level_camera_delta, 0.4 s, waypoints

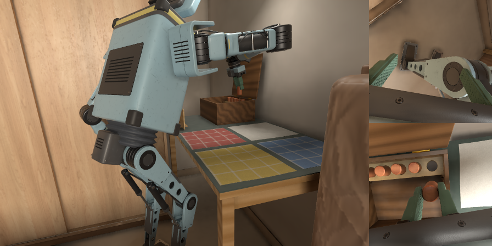R 316 92 1142, 26 96 10, 36 0 -93, 26. L -284 610 1112, 48 87 -10, 72 -46 -51, 110. Base. Camera 1073, -1 24 97, 100 6 0

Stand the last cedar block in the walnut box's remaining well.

R541533506500515500490 L500500500 B500500500
